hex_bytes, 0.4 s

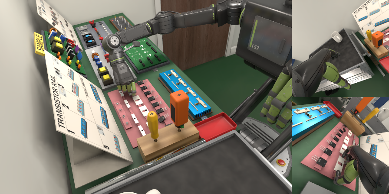R -130 619 716, -1 100 0, 40 0 -91, 31, tips 16 15 108, 16 79 109, 6 44 70, -10 40 62, -21 39 56. L 244 307 294, 0 100 0, 87 0 49, 96, tips 15 12 123, 21 -106 124, 4 -106 125, -13 -107 122, -28 -104 102. Base. Camera 1431, -7 68 73, 100 10 0

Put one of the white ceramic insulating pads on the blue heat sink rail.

95C80C60D800800800D3C8008008008078007F28008017CF7F580C7E17FA8147DB7FF7FF800800800800000800800800800800800800800800800800800800800800800800800
